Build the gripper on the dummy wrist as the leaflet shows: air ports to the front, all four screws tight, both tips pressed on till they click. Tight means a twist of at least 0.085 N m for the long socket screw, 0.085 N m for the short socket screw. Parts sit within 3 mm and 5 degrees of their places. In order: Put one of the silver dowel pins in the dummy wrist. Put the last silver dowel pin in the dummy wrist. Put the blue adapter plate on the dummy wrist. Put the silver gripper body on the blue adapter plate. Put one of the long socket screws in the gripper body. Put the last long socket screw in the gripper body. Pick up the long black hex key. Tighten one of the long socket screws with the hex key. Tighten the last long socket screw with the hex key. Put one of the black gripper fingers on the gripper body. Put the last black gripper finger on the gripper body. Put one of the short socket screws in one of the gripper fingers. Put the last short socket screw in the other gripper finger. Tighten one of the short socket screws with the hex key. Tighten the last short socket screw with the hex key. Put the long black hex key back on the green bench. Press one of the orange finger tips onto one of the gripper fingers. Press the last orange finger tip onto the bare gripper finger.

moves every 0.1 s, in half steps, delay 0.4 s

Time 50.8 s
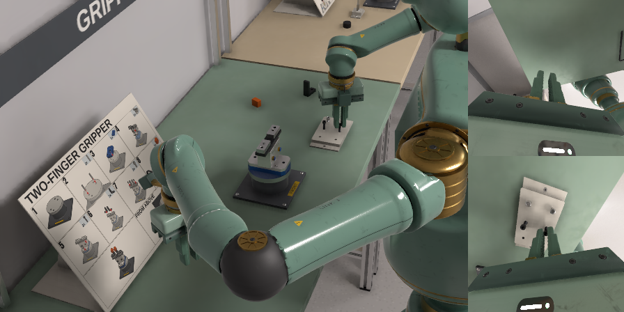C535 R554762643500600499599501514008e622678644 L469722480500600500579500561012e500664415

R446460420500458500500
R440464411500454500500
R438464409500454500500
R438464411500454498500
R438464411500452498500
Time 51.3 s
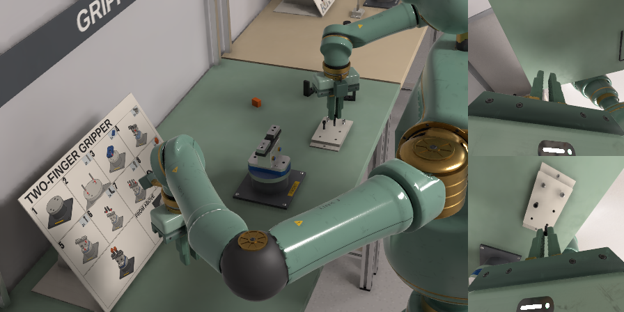C535 R549749635499600500596501529008e619676645 L469722480500600500579500561012e500664415

R440464411500454500500
R443464412498456500500
R446468422498460500500
R454472433500464500500
R462476445500470500500
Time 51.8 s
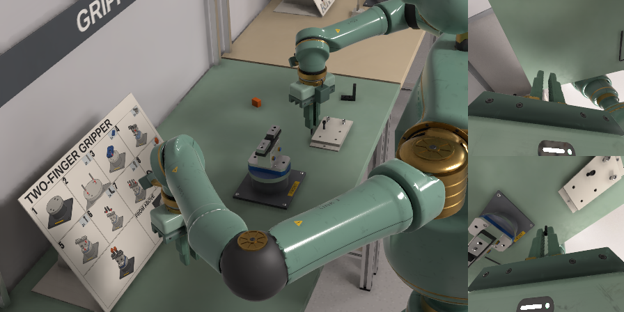C535 R532739611500600500574500568008e597679643 L469722480500600500579500561012e500664415

R470480456498476502500
R480486467498484502500
R486492478500490500500
R494496491500494500500
R499498496
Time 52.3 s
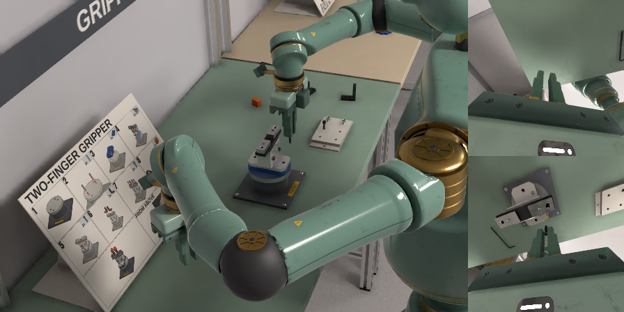C535 R518731591500600500545500589008e576675636 L469722480500600500579500561012e500664415

hold
hold
hold
R501514506498502500500
R500532510496504499500
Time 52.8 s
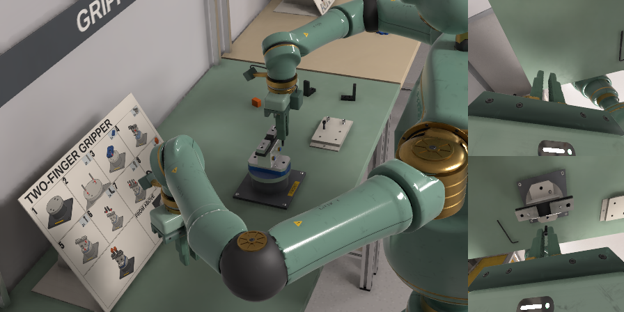C535 R515729585500600500536500593008e571674633 L469722480500600500579500561012e500664415

R501542508
R500542502
R502536500
R502526498
R502512500
hold
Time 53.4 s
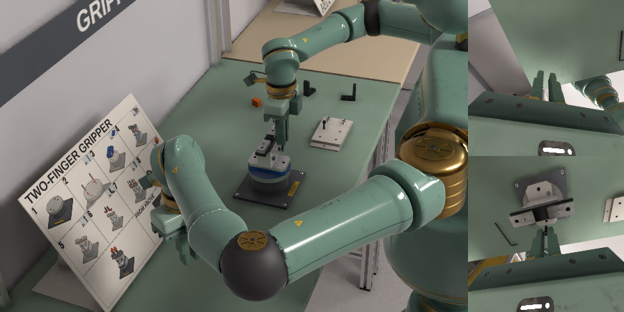C535 R515735587500600498538502593008e572678633 L469722480500600500579500561012e500664415

hold
hold
R500500500
R500502500
hold
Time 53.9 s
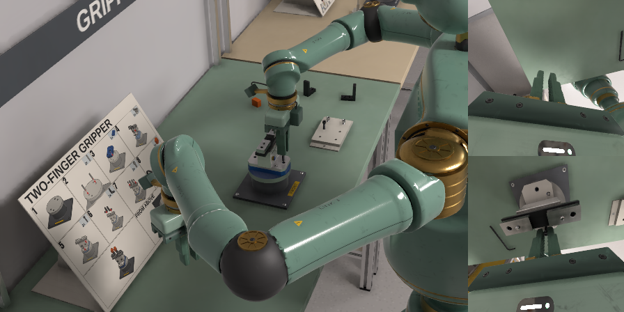C535 R515741587500600498538502593008e573681633 L469722480500600500579500561012e500664415

R502504500
R502504500
R500504500
R500504500
R502504500
R502506500
R500506500
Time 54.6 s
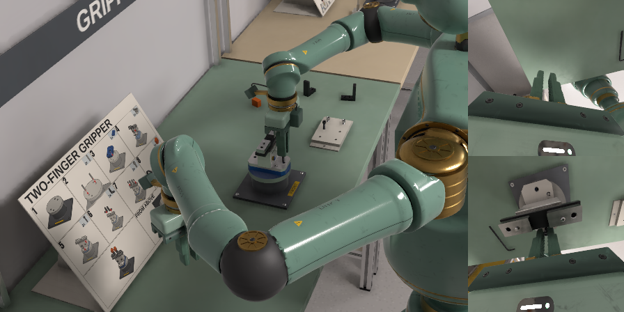C535 R515742587500600498538502593008e573681633 L469722480500600500579500561012e500664415

R500508500
R500508500
R502508500
R502508500
R502510500
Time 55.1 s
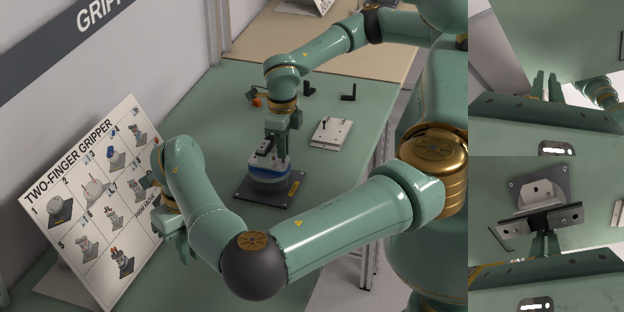C535 R515744587500600498538502593008e573682632 L469722480500600500579500561012e500664415

R500510500
R500508500
R502508500
R502506500
hold
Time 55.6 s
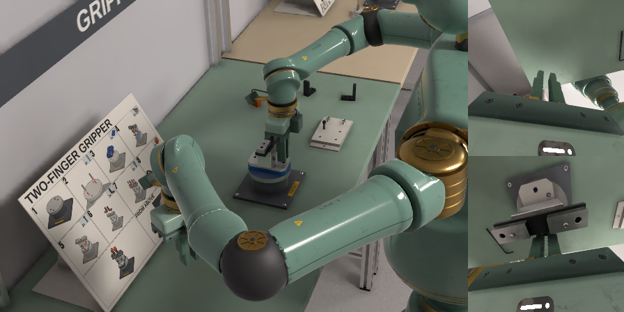C535 R515746587500600498538502593008e573683632 L469722480500600500579500561012e500664415

hold
R500500500
hold
hold
hold
hold
